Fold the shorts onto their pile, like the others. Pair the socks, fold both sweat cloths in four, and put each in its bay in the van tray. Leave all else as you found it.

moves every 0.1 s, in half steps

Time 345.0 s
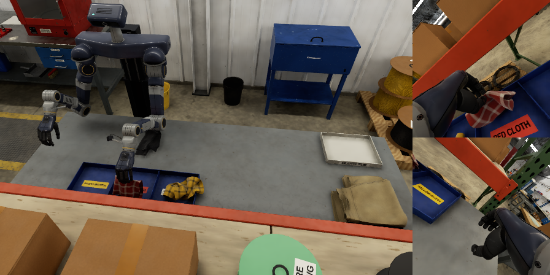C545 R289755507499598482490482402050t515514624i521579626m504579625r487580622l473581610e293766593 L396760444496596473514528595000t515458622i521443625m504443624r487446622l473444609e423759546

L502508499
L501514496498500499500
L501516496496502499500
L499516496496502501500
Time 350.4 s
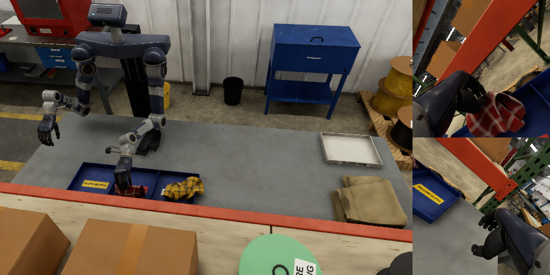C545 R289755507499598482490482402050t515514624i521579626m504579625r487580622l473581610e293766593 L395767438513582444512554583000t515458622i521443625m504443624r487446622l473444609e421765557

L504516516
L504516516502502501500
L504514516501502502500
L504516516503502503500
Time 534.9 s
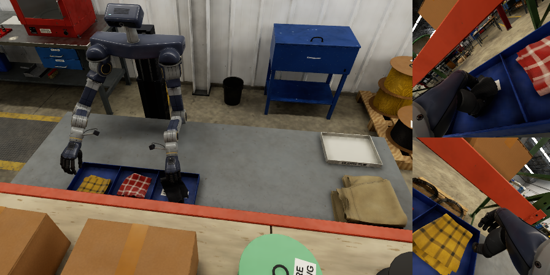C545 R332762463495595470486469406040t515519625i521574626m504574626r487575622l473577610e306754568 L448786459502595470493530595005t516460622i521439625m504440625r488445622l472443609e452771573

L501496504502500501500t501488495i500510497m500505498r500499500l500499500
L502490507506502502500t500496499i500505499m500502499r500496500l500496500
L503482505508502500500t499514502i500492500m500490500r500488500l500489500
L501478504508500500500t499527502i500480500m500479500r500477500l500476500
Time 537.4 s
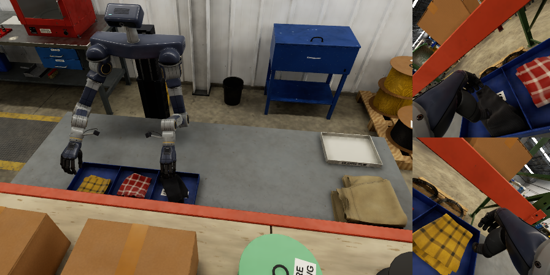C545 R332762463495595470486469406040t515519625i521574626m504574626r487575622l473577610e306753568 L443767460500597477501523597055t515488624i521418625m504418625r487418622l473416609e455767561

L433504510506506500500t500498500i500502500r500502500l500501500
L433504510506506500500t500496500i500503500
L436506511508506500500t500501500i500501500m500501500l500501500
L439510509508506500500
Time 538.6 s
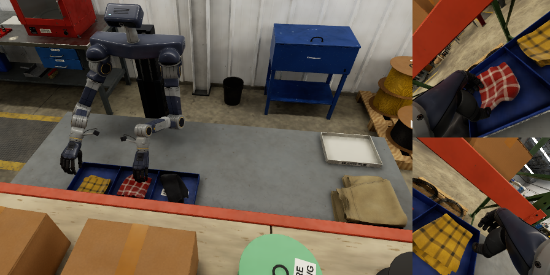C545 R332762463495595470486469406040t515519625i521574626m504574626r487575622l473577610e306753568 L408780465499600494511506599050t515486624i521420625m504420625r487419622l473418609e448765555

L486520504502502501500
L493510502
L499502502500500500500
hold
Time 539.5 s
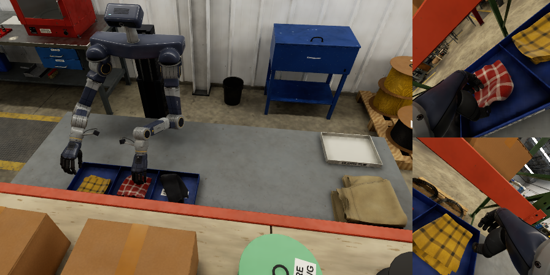C545 R332762463495595470486469406040t515519625i521574626m504574626r487575622l473577610e306753568 L406784466499600495512505599045t515483624i521423625m504422625r488422622l473420609e447766556

L501518504t500499500i500502500m500503500l500502500
L501516502t500495500i500503500m500501500r500506500l500505500
L499514502t500499500m500503500r500502500l500502500
L499512502t500494499i500504499r500505500l500505500
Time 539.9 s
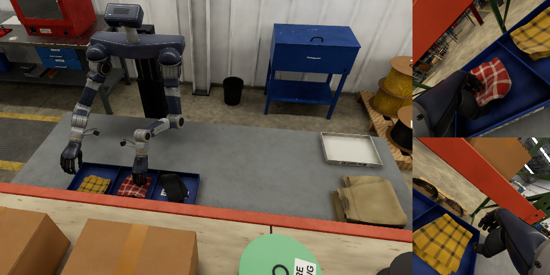C545 R332762463495595470486469406040t515519625i521574626m504574626r487575622l473577610e306753568 L406788466499600495512505599040t515480624i521425625m504424625r488426622l472424609e448766558

L499510504t501487497i500508499m500505499r500504500l500504500
L499506502t501484497i500509499r500505500l500504500
L499502502t500491498i500506499m500503499l500503500
Lt500499500m500503500r500504500l500504500
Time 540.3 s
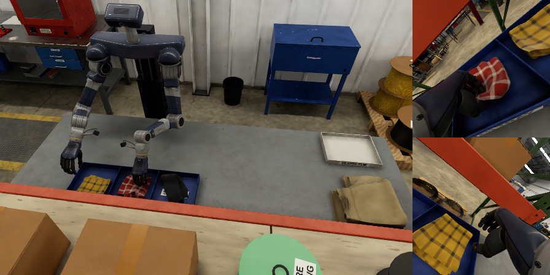C545 R332762463495595470486469406040t515519625i521574626m504574626r487575622l473577610e306753568 L406790466499600495512505599019t516465622i521434624m504429624r488431622l472429609e447767559

L501500502t499504501r500504500l500504500
Lt500505502i500499501
Lt500505502l500502500
L501502502i500499501r500501500
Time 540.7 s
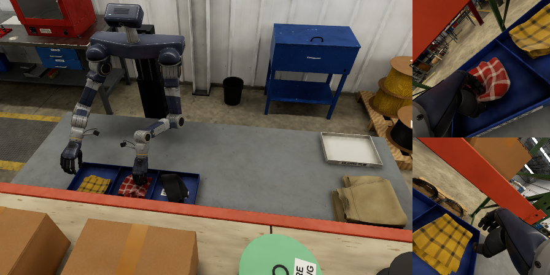C545 R332762463495595470486469406040t515519625i521574626m504574626r487575622l473577610e306753568 L406790466499600495512505599023t515471623i521434625m504431625r488435622l472433609e447767559

L499506502r500502500l500502500
L500508500
L501508502
L501508502
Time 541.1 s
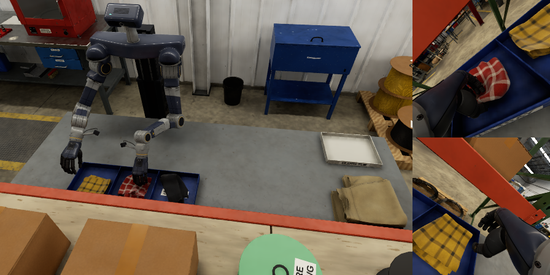C545 R332762463495595470486469406040t515519625i521574626m504574626r487575622l473577610e307753568 L406790466499600494512506599024t515472624i521434625m504431625r488437622l472435609e447767559

Lt500501500
L501506502t500502500i500498500r500498500l500499500
Li500499501m500502501r500495500l500496500
Lt500497499i500501500m500499500r500499500l501500500
Lt500492499i500503500m500501500r500501500l500501500
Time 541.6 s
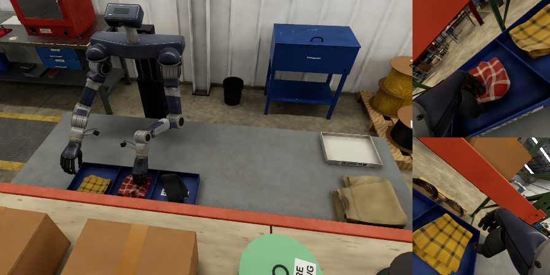C545 R332762463495595470486469406040t515519625i521574626m504574626r487575622l473577610e307753568 L406790466499600494512506599024t515472624i521435625m504432625r488434622l472432609e447767559

Lt501487497i500505498m500502499r500503500
Lt501488497
Lt501487496i500508498m500504499r500502500l500501500
hold
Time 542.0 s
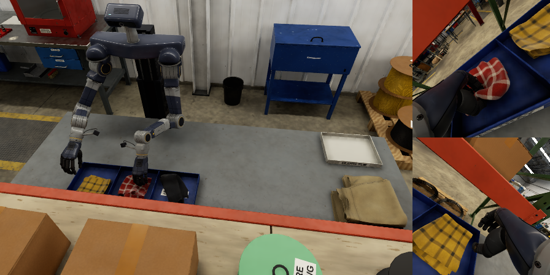C545 R332762463495595470486469406040t515519625i521574626m504574626r487575622l473577610e306753568 L406791466499600494512506599008t516459621i521439623m504433624r488437622l472434609e448767559

Li500506499l500502500
Lt501494498i500506499m500504500r500502500l500502500
Lt501494498l500502500
L499506504t501493498i499507499r500502500l500502500
Li499507498m500504499r500502500
Lt501492497i500508498r500502500l501502500
Lt501491497m500504499r500503500
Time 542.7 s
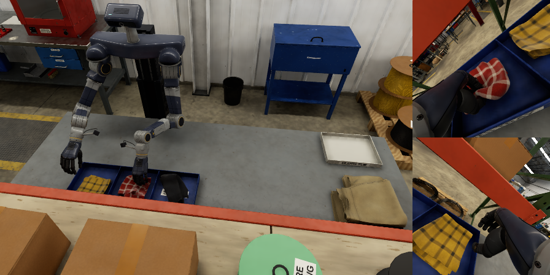C545 R332762463495595470486469406040t515519625i521574626m504574626r487575622l473577610e307753568 L406790466499600494512506599003t515457621i521440625m504437624r488440622l473439609e447767559

Lm500504499l500502500
Li499508497
Lt502490496m500504499
Li499509497l500501500
hold
L501506504
L501498502m500504499r500501500
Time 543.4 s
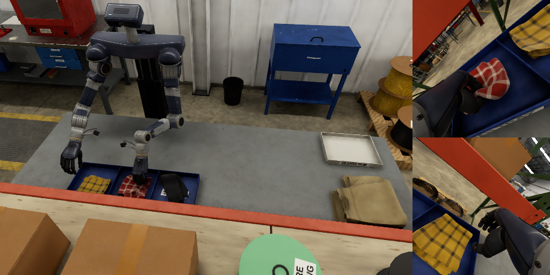C545 R332762463495595470486469406040t515519625i521574626m504574626r487575622l473577610e307753568 L406790466499600494512506599003t515457621i520440625m504438624r488442622l472441609e447767559

L500486500
L499472498m500504499
L497462497500502500500r500501499
L499460496l500501500
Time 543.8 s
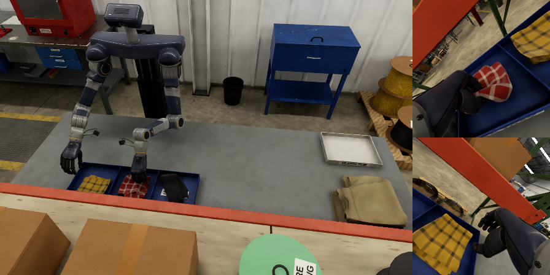C545 R332762463495595470486469406040t515519625i521574626m504574626r487575622l473577610e306753568 L405785465499600495512505599001t515457621i520441625m504440624r488442622l472441609e447766556

L502460492i500509497r500501500
L502462492r500501500
L501462490500502500500
L499460489t502490496
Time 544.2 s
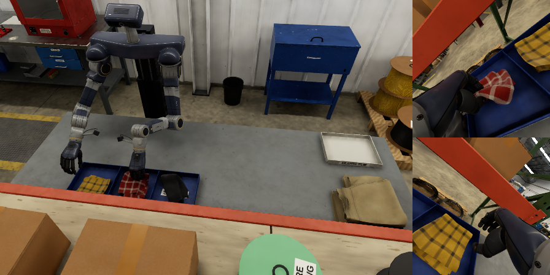C545 R332762463495595470486469406040t515519625i521574626m504574626r487575622l473577610e306753568 L405776463499600495514505599001t515457621i521441625m504440624r487443622l472442609e447763551

L499460489500502500500m500503499
L500460492
L500460494
L499462496r500501500
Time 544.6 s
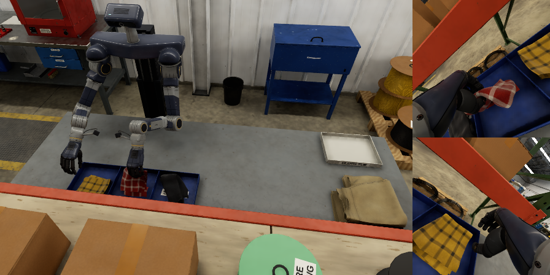C545 R332762463495595470486469406040t515519625i521574626m504574626r487575622l473577610e307753568 L405767461499600495514505599001t515457621i521441625m504440624r487443622l472442609e446759545

L501462498
L503460505
L503462511502502501500
L502462513
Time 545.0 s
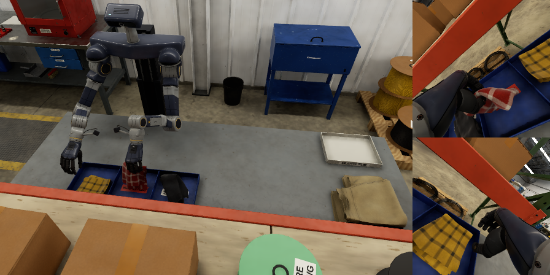C545 R332762463495595470486469406040t515519625i521574626m504574626r487575622l473577610e307754568 L405759462499600496515505599001t515457621i521441625m504440624r487443622l472442609e445756541

L504462516502500499500
L504466516
L502472515504500501500
L502478513
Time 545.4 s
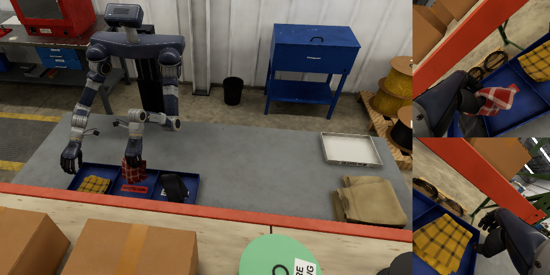C545 R332762463495595470486469406040t515519625i521574626m504574626r487575622l473577610e307754568 L406752465499600497515503599001t515457621i521441625m504440624r487443622l472442609e445754538

L502484509
L500492506501500498500
hold
hold
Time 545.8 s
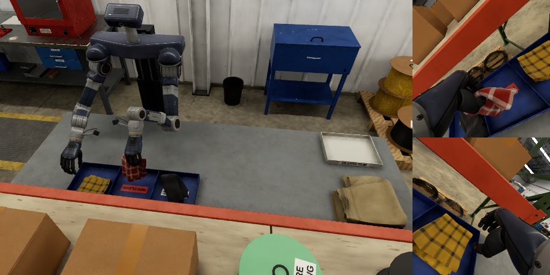C545 R332762463495595470486469406040t515519625i521574626m504574626r487575622l473577610e307754568 L406751465500600498515502599001t515457621i521441625m504440624r487443622l472442609e444753538

hold
hold
hold
hold
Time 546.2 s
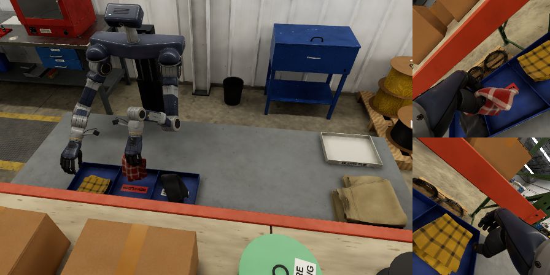C545 R332762463495595470486469406040t515519625i521574626m504574626r487575622l473577610e307753568 L406751465500600498515502599001t515457621i521441625m504440624r487443622l472442609e444753538

hold
hold
L502498513
L505500524
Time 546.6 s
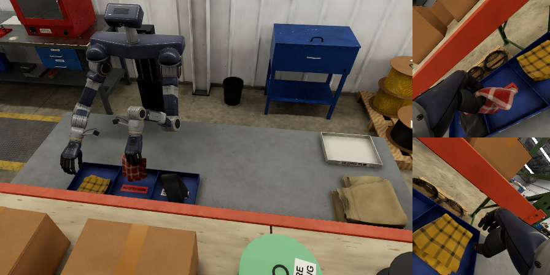C545 R332762463495595470486469406040t515519625i521574626m504574626r487575622l473577610e307754568 L406751467500600498515502599001t515457621i521441625m504440624r487443622l472442609e444754538

L506500535
L505500541
L504500543
L506498543502498501500
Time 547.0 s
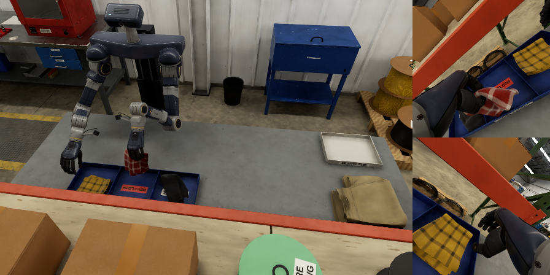C545 R332762463495595470486469406040t515519625i521574626m504574626r487575622l473577610e307754568 L407751476500600498515502599001t515457621i521441625m504440624r487443622l472442609e445757542

L506500543
L504500543e508512515
L505500541
L505500539
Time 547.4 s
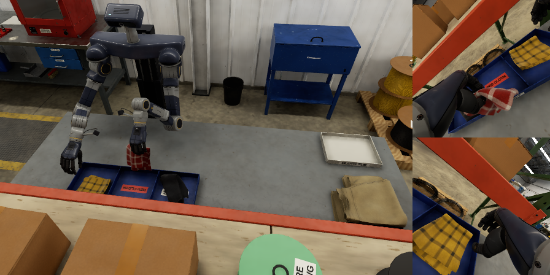C545 R332762463495595470486469406040t515519625i521574626m504574626r487575622l473577610e306754568 L408751485500600498514502599001t515457621i521441625m504440624r487443622l472442609e446760546

L503500540
L503500540502500501500
L501500538
L502498536502500499500
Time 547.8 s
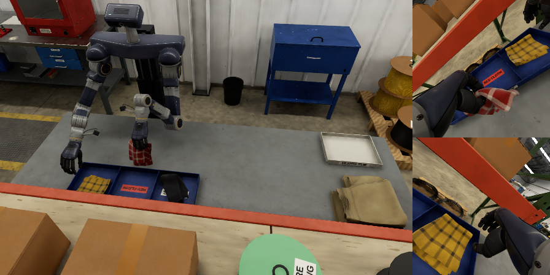C545 R332762463495595470486469406040t515519625i521574626m504574626r487575622l473577610e306754568 L408751492499600499514501599001t515457621i521441625m504440624r487443622l472442609e446762550

L502498536
L503502534502500499500
L505508535504500499500
L506516537506500500500
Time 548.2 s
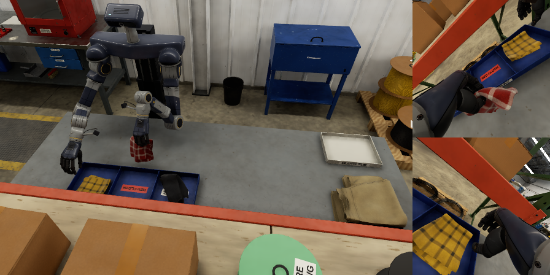C545 R332762463495595470486469406040t515519625i521574626m504574626r487575622l473577610e306754568 L409753501500600502514498599001t515457621i521441625m504440624r487443622l472442609e446764553

L506524537508500500500
L506530531509500498500
L506532523509500498500
L504532514509500498500
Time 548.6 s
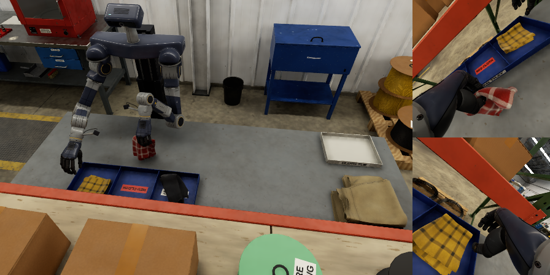C545 R332762463495595470486469406040t515519625i521574626m504574626r487575622l473577610e306754568 L410759507501600508514492599001t515457621i521441625m504440624r487443622l472442609e447767560

L499530502506500500500
L497530489504500499500
L498530479504500499500
L498530472504500499500
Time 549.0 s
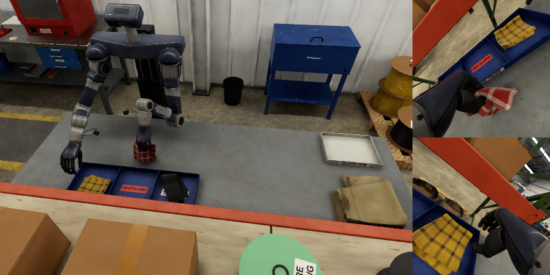C545 R332762463495595470486469406040t515519625i521574626m504574626r487575622l473577610e306754568 L409766504502599513514487598001t515457621i521441625m504440624r487443622l472442609e447768563

L497528468504500499500
L495526467
L495524467
L496522470
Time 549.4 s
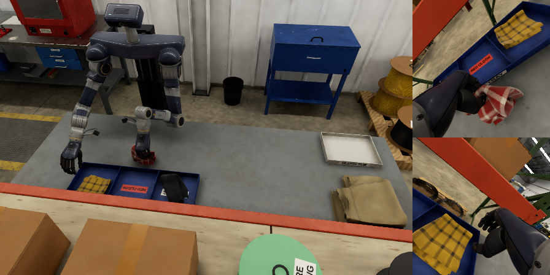C545 R332762463495595470486469406040t515519625i521574626m504574626r487575622l473577610e306754568 L408773496502599515514485598001t515457621i521441625m504440624r487443622l472442609e447768562

L496518470
L496516470
L496514472
L497512474
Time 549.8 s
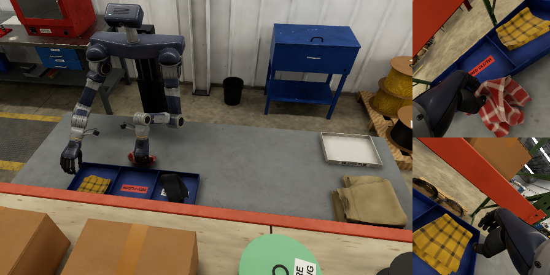C545 R332762463495595470486469406040t515519625i521574626m504574626r487575622l473577610e306754568 L407776489502599515513485598001t515457621i521441625m504440624r487443622l472442609e447767559

L499506481
L500502487
hold
L500500500
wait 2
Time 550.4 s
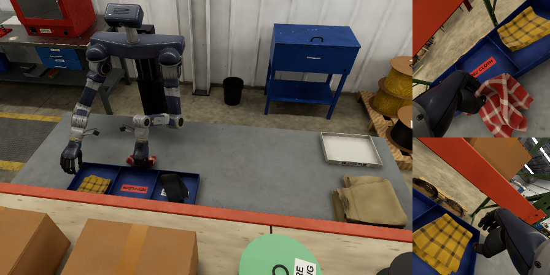C545 R332762463495595470486469406040t515519625i521574626m504574626r487575622l473577610e306754568 L407777486502599514513486598001t515457621i521441625m504440624r487443622l472442609e447766558

hold
L501498496
L499498489
L499498481
L501498475
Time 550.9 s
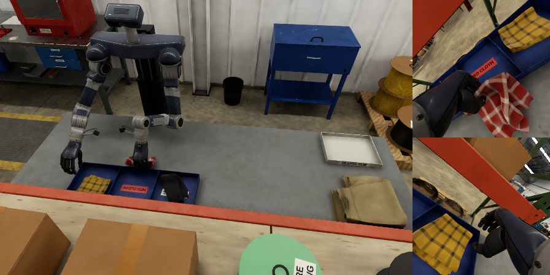C545 R332762463495595470486469406040t515519625i521574626m504574626r487575622l473577610e306754568 L407777483502599514513486598001t515457621i521441625m504440624r487443622l472442609e447765555

L499498475
L499498475
L499500475
L498500472
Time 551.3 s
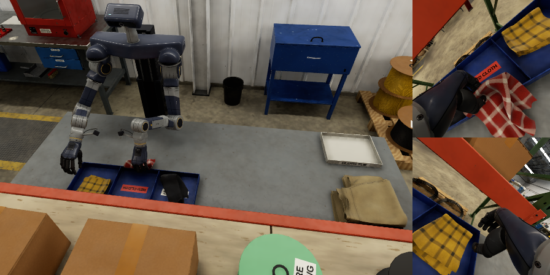C545 R332762463495595470486469406040t515519625i521574626m504574626r487575622l473577610e306754568 L406777477502599514513486598001t515457621i521441625m504440624r487443622l472442609e446763551

L497500474
L499500475
L499500475e506486481
L499498475498500501500
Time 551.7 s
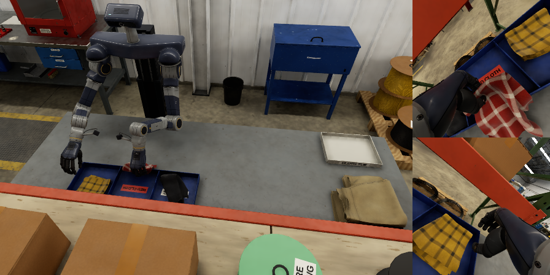C545 R332762463495595470486469406040t515519625i521574626m504574626r487575622l473577610e307753568 L406777471502599514514486598001t515457621i521441625m504440624r487443622l472442609e446760547

L499500475
L499502475
L499502475
L498500477500500500500
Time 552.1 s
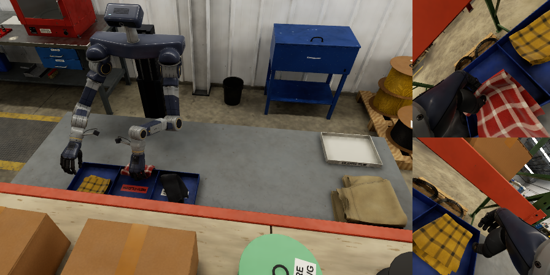C545 R332762463495595470486469406040t515519625i521574626m504574626r487575622l473577610e307753568 L405778465502599514514486598001t515457621i521441625m504440624r487443622l472442609e446758543

L497500476
L497502474
L498502479
L499500481
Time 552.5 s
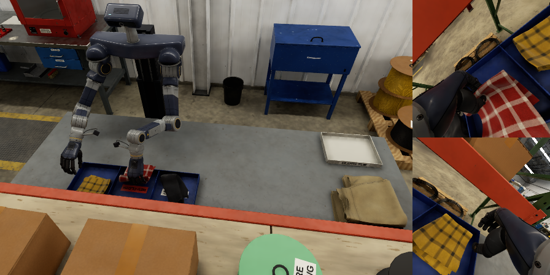C545 R332762463495595470486469406040t515519625i521574626m504574626r487575622l473577610e307753568 L405779459502599514514486598001t515457621i521441625m504440624r487443622l472442609e444755540

L500500487
L498498491
L499498496
hold
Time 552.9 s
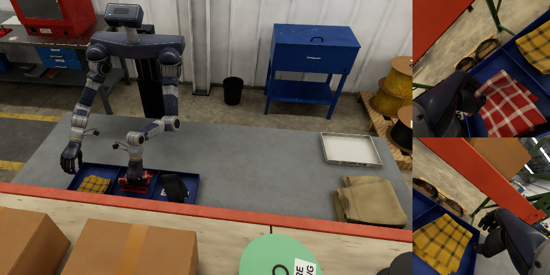C545 R332762463495595470486469406040t515519625i521574626m504574626r487575622l473577610e307753568 L404779456502599514514486598001t515457621i521441625m504440624r487443622l472442609e444753538

hold
hold
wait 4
L499500496
L499502489502500501500
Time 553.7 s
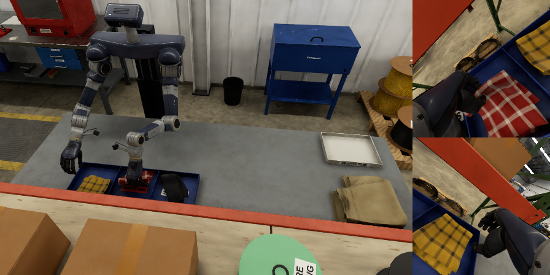C545 R332762463495595470486469406040t515519625i521574626m504574626r487575622l473577610e307753568 L404779455502599514514486598001t515457621i521441625m504440624r487443622l472442609e444753538

L498504485
L497504480
L497506480500500500500
L497508480
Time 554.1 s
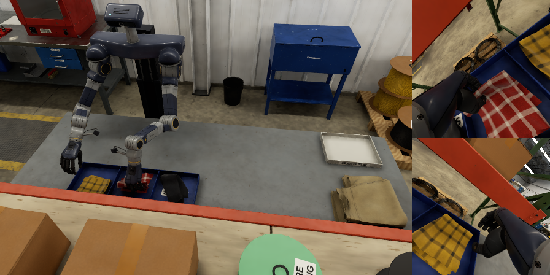C545 R332762463495595470486469406040t515519625i521574626m504574626r487575622l473577610e307753568 L403781451502599515514485598001t515457621i521441625m504440624r487443622l472442609e443750535

L497508482500500500500
L499510483
L499512483500500500500
L498512485
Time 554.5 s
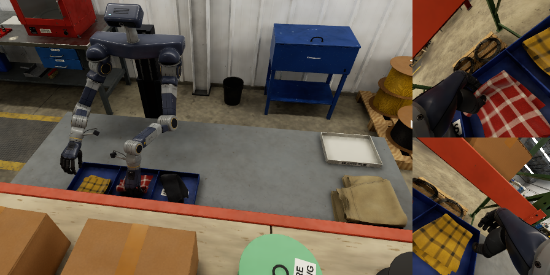C545 R332762463495595470486469406040t515519625i521574626m504574626r487575622l473577610e307753568 L403784447502599516514484598001t515457621i521441625m504440624r487443622l472442609e441748532

L498512487
L498514487
L499514489
L498512491
